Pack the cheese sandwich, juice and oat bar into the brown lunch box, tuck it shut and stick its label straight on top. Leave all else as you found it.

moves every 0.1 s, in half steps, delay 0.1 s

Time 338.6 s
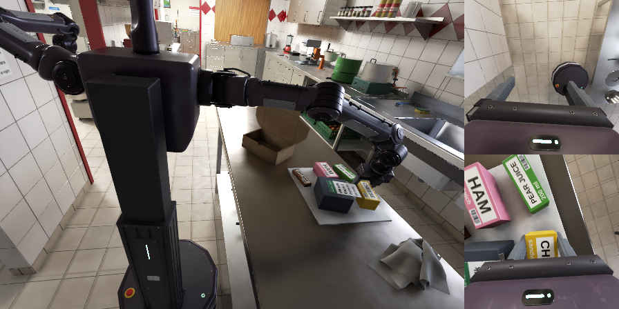C532 R647634419505595531599500485056e569540397 L328590508500600500600500498110e319512435

R470414520500504500500
R450434535500508500500
R434464548499512502500
R423486559499514502500
R418494561500514500500
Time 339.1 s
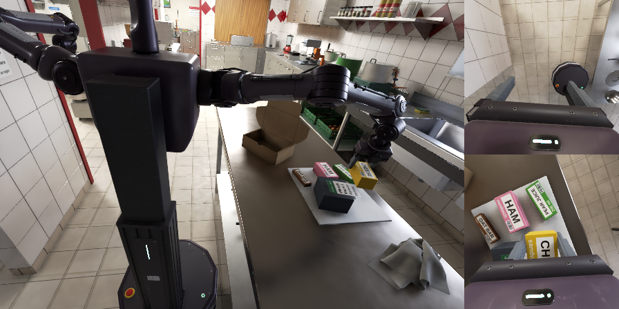C532 R638615426507595530598500479056e562528386 L328590508500600500600500498110e319512435

R418496561500514500500
R420494560501514503500
R420494562501514503500
R420494562499516502500
R421494564500516500500
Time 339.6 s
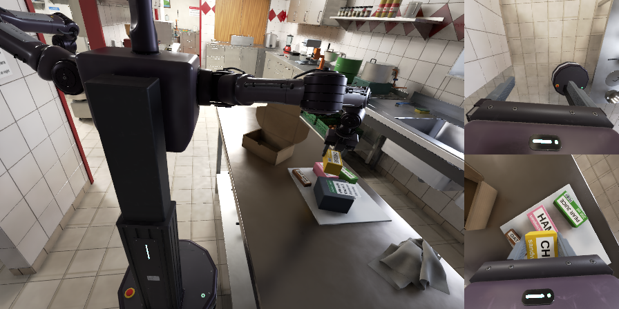C532 R616614443510595528594500465056e555530375 L328590508500600500600500498110e319512436

R424496568500514500500
R424498572500514500500
R428500574499516502500
R435502577499516502500
R442506580500514500500
